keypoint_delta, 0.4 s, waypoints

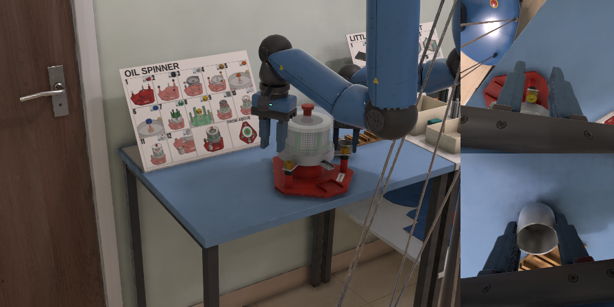R 336 717 1611, 2 99 12, -98 0 18, 45. L 98 566 1290, 0 100 0, -86 0 51, 32. Base. Camera 749, 0 42 91, 100 1 0

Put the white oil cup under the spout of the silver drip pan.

R525473460487501506506501491 L500500500 B500500500
